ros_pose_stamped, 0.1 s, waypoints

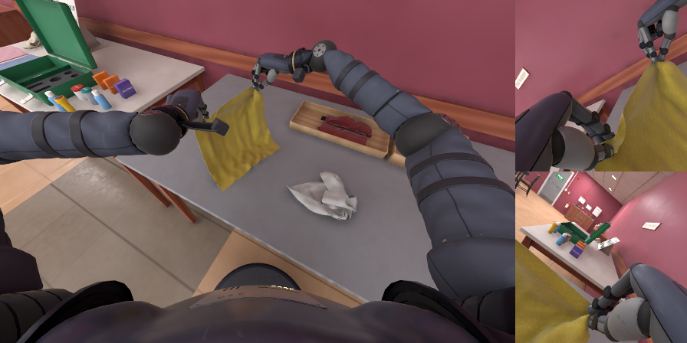R 711 2 216, 23 46 -86, 39 77 51, 0, tips 15 37 126, 24 50 125, 8 49 126, -10 43 56, -22 42 51. L 531 156 216, 51 1 -86, -86 -1 -51, 0, tips 15 -37 126, 25 -51 126, 8 -52 127, -10 -43 56, -22 -42 51. Base. Head 0 54. Camera 123 0 525, 58 0 -81, 0 -100 0
right_pose: {position: {x: 0.7115, y: 0.0018, z: 0.2163}, orientation: {x: 0.223, y: 0.938, z: 0.259, w: 0.060}}
right_gripper: {position: 0.0000}
right_thumb: {thumb_x: 0.0149, thumb_y: 0.0375, thumb_z: 0.1258}
right_index: {index_x: 0.0239, index_y: 0.0497, index_z: 0.1255}
right_middle: {middle_x: 0.0077, middle_y: 0.0492, middle_z: 0.1265}
right_ring: {ring_x: -0.0105, ring_y: 0.0429, ring_z: 0.0559}
right_little: {little_x: -0.0219, little_y: 0.0418, little_z: 0.0512}
left_pose: {position: {x: 0.5310, y: 0.1563, z: 0.2161}, orientation: {x: -0.687, y: 0.676, z: -0.186, w: 0.191}}
left_gripper: {position: 0.0000}
left_thumb: {thumb_x: 0.0151, thumb_y: -0.0375, thumb_z: 0.1257}
left_index: {index_x: 0.0246, index_y: -0.0507, index_z: 0.1256}
left_middle: {middle_x: 0.0078, middle_y: -0.0521, middle_z: 0.1268}
left_ring: {ring_x: -0.0104, ring_y: -0.0427, ring_z: 0.0561}
left_little: {little_x: -0.0219, little_y: -0.0418, little_z: 0.0509}
base: {forward: 0.0000, left: 0.0000, turn_left: 0.000}
head: {pan: -0.001, tilt: 0.949}

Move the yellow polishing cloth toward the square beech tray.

right_pose: {position: {x: 0.7180, y: 0.0092, z: 0.2140}, orientation: {x: 0.231, y: 0.934, z: 0.264, w: 0.064}}
right_thumb: {thumb_x: 0.0162, thumb_y: 0.0539, thumb_z: 0.1206}
right_index: {index_x: 0.0223, index_y: 0.0448, index_z: 0.1236}
right_middle: {middle_x: 0.0055, middle_y: 0.0429, middle_z: 0.1230}
right_ring: {ring_x: -0.0106, ring_y: 0.0425, ring_z: 0.0559}
right_little: {little_x: -0.0213, little_y: 0.0411, little_z: 0.0515}
left_pose: {position: {x: 0.5364, y: 0.1642, z: 0.2142}, orientation: {x: -0.688, y: 0.674, z: -0.188, w: 0.192}}
left_gripper: {position: 0.0001}
left_thumb: {thumb_x: 0.0158, thumb_y: -0.0536, thumb_z: 0.1203}
left_index: {index_x: 0.0223, index_y: -0.0443, index_z: 0.1234}
left_middle: {middle_x: 0.0061, middle_y: -0.0432, middle_z: 0.1223}
left_ring: {ring_x: -0.0097, ring_y: -0.0422, ring_z: 0.0556}
left_little: {little_x: -0.0215, little_y: -0.0418, little_z: 0.0508}
base: {forward: 0.0001, left: 0.0000, turn_left: 0.001}
